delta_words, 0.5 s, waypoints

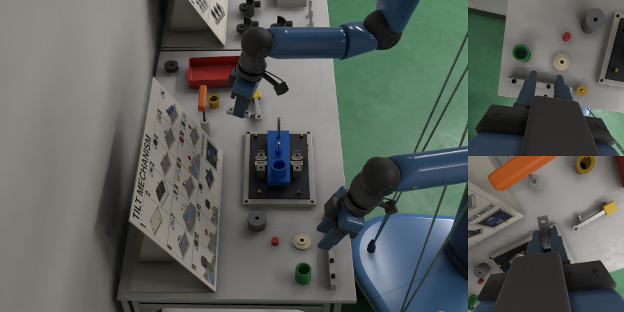R -28 1173 1238, -20 98 7, 33 0 95, 19. L 152 1205 859, -43 90 2, 4 0 100, 35. Base. Camera 1286, -3 74 68, 100 4 0

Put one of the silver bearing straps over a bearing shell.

R right 82 up 12 near 90 cw 47 close 10 L right 0 tipaway 0 B500500500
